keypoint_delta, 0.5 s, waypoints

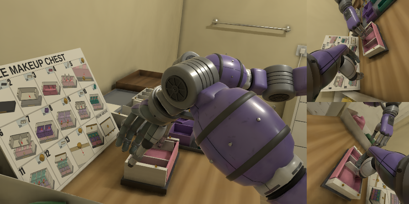R 43 350 728, -28 96 -2, -23 -9 -97, 0, tips 15 39 124, 23 53 125, 7 54 125, -10 44 56. L -17 298 550, -42 90 -6, 15 0 -99, 36, tips 15 -21 124, 21 -73 125, 4 -72 125, -13 -72 121. Base. Camera 426, 3 32 95, 100 -9 0

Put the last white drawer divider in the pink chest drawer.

R500503498501500502500500502t500509497i500495498m499496498r500500500 L500500500501500496499500504t500501500i500500500m500500500r500500500 B500500500
